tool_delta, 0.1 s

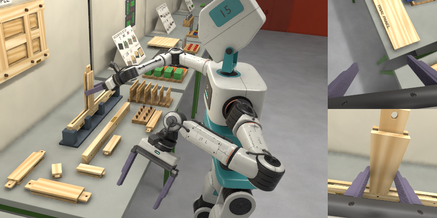R -346 743 1661, -85 49 20, 24 0 97, 60. L -37 726 850, -40 87 -28, -85 -24 46, 128. Base. Camera 939, 3 45 89, 100 -6 0

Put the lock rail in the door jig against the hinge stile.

R498500501500499499522 L500500500
